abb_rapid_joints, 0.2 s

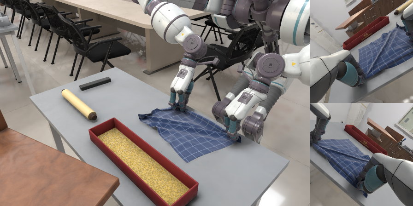R joints 142 31 -117 121 52 -64 95, 683 19 801, 1 0 -100, 98 18 1, 3, tips 21 41 154, 30 62 155, 6 66 155. L joints -42 113 68 127 51 -63 72, 676 261 808, 0 0 -100, -100 0 0, 0, tips 19 -49 154, 29 -63 155, 5 -60 154. Torso joints 283. Base. Camera 1303 581 1363, -54 -64 -55, -76 65 -2
T_ROB_R: MoveAbsJ [142.2,30.6,-117.2,121.3,51.5,-63.8,94.5], vmax, fine, tool0;
T_ROB_R: g_MoveTo 2.7;
T_ROB_R: Set_thumb [20.8,40.9,154.1];
T_ROB_R: Set_index [29.8,61.9,154.7];
T_ROB_R: Set_middle [5.7,66.1,154.8];
T_ROB_L: MoveAbsJ [-42.4,113.0,68.2,127.4,51.2,-62.9,72.2], vmax, fine, tool0;
T_ROB_L: g_MoveTo 0.0;
T_ROB_L: Set_thumb [19.4,-48.6,154.0];
T_ROB_L: Set_index [28.7,-63.1,155.0];
T_ROB_L: Set_middle [5.4,-60.3,154.1];
Set_torso [282.6];
Set_base [0.0,0.0,0.0];

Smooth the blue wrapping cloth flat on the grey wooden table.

T_ROB_R: MoveAbsJ [141.8,30.5,-117.5,121.2,50.4,-63.9,95.0], vmax, fine, tool0;
T_ROB_R: g_MoveTo 0.0;
T_ROB_R: Set_thumb [21.8,49.9,153.1];
T_ROB_R: Set_index [29.8,60.0,154.1];
T_ROB_R: Set_middle [5.7,60.1,153.8];
T_ROB_L: MoveAbsJ [-42.5,113.1,68.2,127.3,51.2,-62.9,72.1], vmax, fine, tool0;
T_ROB_L: Set_thumb [25.2,-80.8,140.6];
T_ROB_L: Set_index [28.0,-42.1,145.4];
T_ROB_L: Set_middle [6.9,-52.2,149.8];
Set_base [0.1,0.1,0.0];
